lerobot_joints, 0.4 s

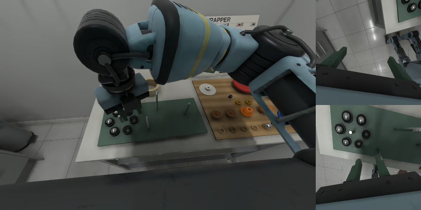R joints 126 3 -80 103 -84 99 -106, 384 61 154, 1 1 -100, 45 -89 0, 37. L joints 40 95 29 128 -61 115 -163, 304 408 260, 0 0 -100, -48 -88 0, 110. Torso joints 348. Base. Head -5 54. Camera 207 -6 438, 58 -5 -81, -8 -100 0
{"right_j1.pos": 125.7, "right_j2.pos": 3.5, "right_j3.pos": -79.9, "right_j4.pos": 102.9, "right_j5.pos": -83.8, "right_j6.pos": 98.8, "right_j7.pos": -106.3, "right_grip.pos": 33, "left_j1.pos": 39.8, "left_j2.pos": 94.7, "left_j3.pos": 28.7, "left_j4.pos": 127.9, "left_j5.pos": -61.3, "left_j6.pos": 115.2, "left_j7.pos": -163.4, "left_grip.pos": 100, "t1.pos": 347.7, "forward.pos": 0.0, "left.pos": 0.0, "turn_left.pos": 0.0, "pan.pos": -4.6, "tilt.pos": 54.4}

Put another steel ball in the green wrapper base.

{"right_j1.pos": 124.8, "right_j2.pos": 19.0, "right_j3.pos": -78.0, "right_j4.pos": 117.5, "right_j5.pos": -80.9, "right_j6.pos": 100.0, "right_j7.pos": -99.8, "right_grip.pos": 34, "left_j1.pos": 39.8, "left_j2.pos": 94.9, "left_j3.pos": 28.8, "left_j4.pos": 127.9, "left_j5.pos": -61.2, "left_j6.pos": 115.2, "left_j7.pos": -163.4, "left_grip.pos": 100, "t1.pos": 347.3, "forward.pos": -0.1, "left.pos": 0.0, "turn_left.pos": 0.0, "pan.pos": -4.6, "tilt.pos": 54.4}
